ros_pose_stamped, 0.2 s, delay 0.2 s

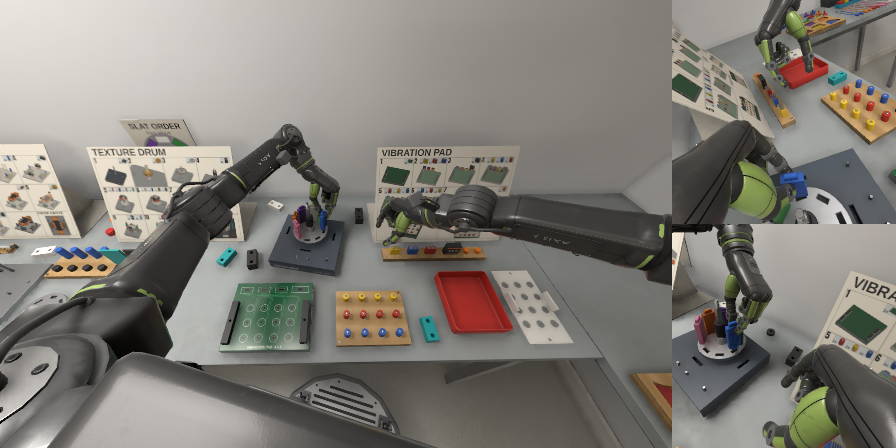R 480 -7 164, -17 38 -91, 91 42 0, 28, tips 15 17 124, 15 77 125, 6 43 74, -10 40 66, -21 39 59. L 535 166 133, -38 -5 -92, -15 99 1, 0, tips 12 -35 123, 16 -54 125, 6 -45 63, -11 -43 56, -22 -41 51. Base. Camera 100 20 607, 64 16 -75, 25 -97 0
right_pose: {position: {x: 0.4796, y: -0.0073, z: 0.1642}, orientation: {x: -0.526, y: -0.823, z: -0.117, w: 0.181}}
right_gripper: {position: 0.0279}
right_thumb: {thumb_x: 0.0153, thumb_y: 0.0170, thumb_z: 0.1241}
right_index: {index_x: 0.0148, index_y: 0.0766, index_z: 0.1255}
right_middle: {middle_x: 0.0060, middle_y: 0.0433, middle_z: 0.0740}
right_ring: {ring_x: -0.0100, ring_y: 0.0400, ring_z: 0.0659}
right_little: {little_x: -0.0209, little_y: 0.0387, little_z: 0.0594}
left_pose: {position: {x: 0.5350, y: 0.1660, z: 0.1330}, orientation: {x: 0.073, y: -0.978, z: 0.010, w: 0.195}}
left_gripper: {position: 0.0000}
left_thumb: {thumb_x: 0.0124, thumb_y: -0.0352, thumb_z: 0.1233}
left_index: {index_x: 0.0164, index_y: -0.0543, index_z: 0.1254}
left_middle: {middle_x: 0.0065, middle_y: -0.0448, middle_z: 0.0631}
left_ring: {ring_x: -0.0105, ring_y: -0.0429, ring_z: 0.0557}
left_little: {little_x: -0.0220, little_y: -0.0413, little_z: 0.0511}
base: {forward: 0.0000, left: 0.0000, turn_left: 0.000}

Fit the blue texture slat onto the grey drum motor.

right_pose: {position: {x: 0.4798, y: -0.0074, z: 0.1641}, orientation: {x: -0.526, y: -0.823, z: -0.117, w: 0.180}}
right_thumb: {thumb_x: 0.0152, thumb_y: 0.0171, thumb_z: 0.1241}
right_index: {index_x: 0.0150, index_y: 0.0763, index_z: 0.1247}
right_middle: {middle_x: 0.0059, middle_y: 0.0434, middle_z: 0.0738}
right_ring: {ring_x: -0.0101, ring_y: 0.0400, ring_z: 0.0661}
right_little: {little_x: -0.0207, little_y: 0.0388, little_z: 0.0594}
left_pose: {position: {x: 0.5374, y: 0.1657, z: 0.1296}, orientation: {x: 0.025, y: -0.981, z: 0.038, w: 0.186}}
left_thumb: {thumb_x: 0.0190, thumb_y: -0.0633, thumb_z: 0.1113}
left_index: {index_x: 0.0220, index_y: -0.0262, index_z: 0.1097}
left_middle: {middle_x: 0.0065, middle_y: -0.0448, middle_z: 0.0630}
left_ring: {ring_x: -0.0103, ring_y: -0.0427, ring_z: 0.0558}
left_little: {little_x: -0.0212, little_y: -0.0404, little_z: 0.0518}
